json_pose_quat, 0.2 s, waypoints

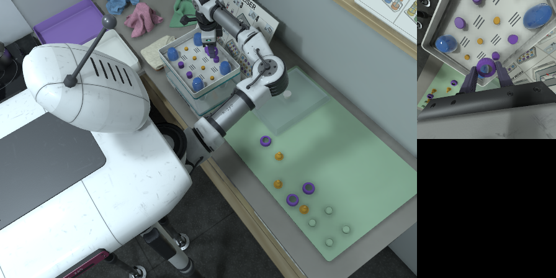R 615 374 245, 0 0 -100, 58 82 0, 41. Base. Camera 175 -487 1261, 19 47 -86, 83 -55 -12
{"arm": {"position": [0.615, 0.374, 0.245], "rotation": [0.001, -0.303, -0.953, 0.001], "gripper": 0.041}, "base": [0.000, 0.000, 0.000]}

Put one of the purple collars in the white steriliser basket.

{"arm": {"position": [0.628, 0.425, 0.239], "rotation": [-0.003, -0.294, -0.956, -0.004], "gripper": 0.031}}
